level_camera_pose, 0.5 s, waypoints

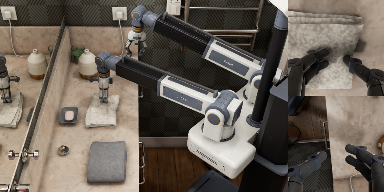R -32 1114 1737, -8 100 4, -100 -8 -2, 34, tips 0 -26 146, 12 25 147, -12 25 147. L -189 1282 1554, 0 100 -2, 11 3 99, 25, tips 0 21 146, 12 -21 147, -12 -21 147. Camera 1308, 1 63 78, 100 -1 0
R492779684492600504400492498034t500500500i500500500m500500500 L453820639500600498511503599025t500500500i500500500m500500500

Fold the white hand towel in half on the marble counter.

L452821637500600497511503599000t500491500i500508500m500509500
